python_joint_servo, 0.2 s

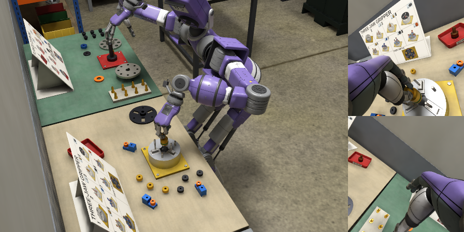R joints 133 48 -52 125 -94 115 -109, 422 -155 331, 0 0 -100, 100 0 0, 96, tips 15 -12 123, 21 106 124, 4 106 125, -13 107 122. L joints 141 88 -100 132 62 -83 70, 445 357 150, 0 -1 -100, -90 -43 0, 5, tips 15 -35 124, 24 -53 126, 7 -56 125, -10 -43 56. Torso joints 358. Base. Camera 888 1447 1211, -32 -70 -64, -90 43 -2
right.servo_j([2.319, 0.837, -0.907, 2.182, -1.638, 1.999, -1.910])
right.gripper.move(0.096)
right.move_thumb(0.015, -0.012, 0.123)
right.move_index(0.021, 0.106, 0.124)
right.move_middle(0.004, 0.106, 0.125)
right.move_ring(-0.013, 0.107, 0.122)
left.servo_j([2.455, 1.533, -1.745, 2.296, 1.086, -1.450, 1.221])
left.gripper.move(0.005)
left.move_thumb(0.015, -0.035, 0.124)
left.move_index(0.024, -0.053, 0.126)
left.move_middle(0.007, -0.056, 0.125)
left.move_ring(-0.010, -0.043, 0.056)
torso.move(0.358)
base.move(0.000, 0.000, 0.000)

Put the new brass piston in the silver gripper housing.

right.servo_j([2.319, 0.837, -0.907, 2.183, -1.638, 1.999, -1.909])
left.servo_j([2.406, 1.540, -1.769, 2.309, 1.027, -1.408, 1.253])
left.gripper.move(0.000)
left.move_thumb(0.017, -0.049, 0.119)
left.move_index(0.022, -0.046, 0.123)
left.move_middle(0.006, -0.048, 0.122)
